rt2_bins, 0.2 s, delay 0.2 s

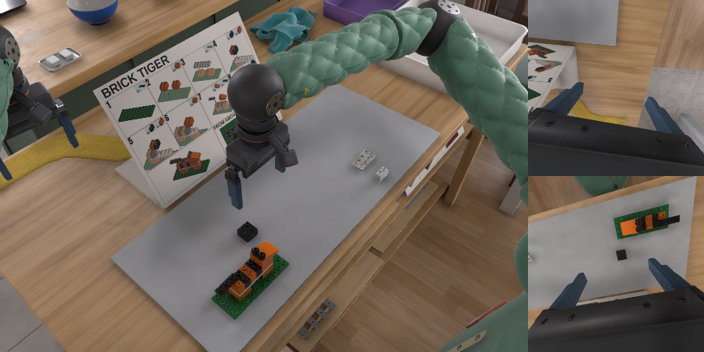R 573 75 187, 0 0 -100, -14 99 0, 110. L 820 367 266, 0 0 -100, 0 100 0, 110. Camera 126 427 829, 52 -42 -74, -64 -76 -2

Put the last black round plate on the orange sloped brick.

0 129 127 128 128 128 128 1 128 127 128 128 128 128 0
